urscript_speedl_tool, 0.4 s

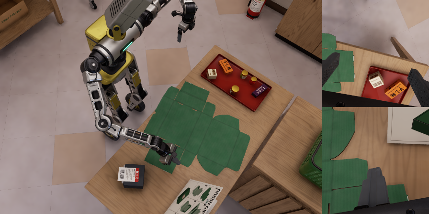R 172 1558 425, 62 73 -28, -38 -3 -92, 0. L 210 1324 1153, 0 100 0, 59 0 81, 110. Base. Camera 2448, 4 90 44, 100 -5 0

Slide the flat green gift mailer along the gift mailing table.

speedl(in_tool([-0.003, 0.005, 0.010, -0.01, 0.00, 0.07]), a=5) # right
rq_move(255) # right
speedl(in_tool([0.000, 0.000, 0.000, 0.00, 0.00, 0.00]), a=5) # left
rq_move(0) # left
set_base([0.000, 0.000, 0.000])
